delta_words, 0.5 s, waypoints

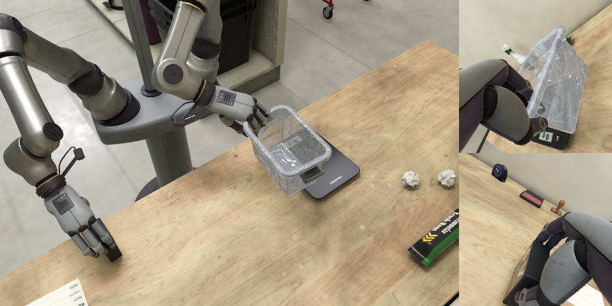R -339 802 449, 25 97 -8, 56 -21 -80, 65, tips 16 8 137, 26 90 138, 6 90 138, -15 85 134. L 22 710 682, 37 92 15, -89 31 34, 4, tips 17 -37 136, 23 -59 137, 5 -55 136, -14 -71 133. Camera 870, -4 75 65, 100 5 0

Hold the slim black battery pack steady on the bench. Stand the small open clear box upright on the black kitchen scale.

R down 1 tipaway 0 close 15t503541492i498478496m500486497r500499500 L right 90 down 4 away 53 tipnear 1 cw 6 close 4t503468485i499516493m500506497r500506499
